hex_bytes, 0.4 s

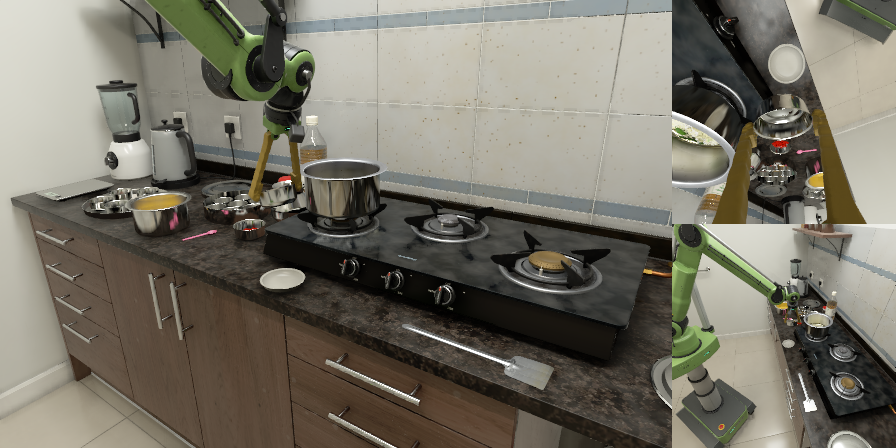R -133 271 932, -18 95 25, -79 2 -62, 85. Camera 472, -1 35 94, 100 3 0

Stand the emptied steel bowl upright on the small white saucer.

9518C5BCB8534E78D14D5
